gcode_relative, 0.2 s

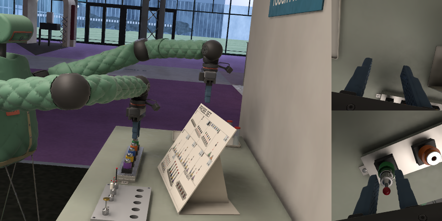R 621 167 926, 0 0 -100, 16 -99 0, 26. L 873 329 1092, 0 0 -100, 30 -95 0, 46. Base. Camera 1301 -1466 1375, -32 93 -19, 94 34 8

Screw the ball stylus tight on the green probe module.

T1 G91 G1 X-0.1 Y0.2 Z0.4 A0.0 B0.1 C0.1 S0.0
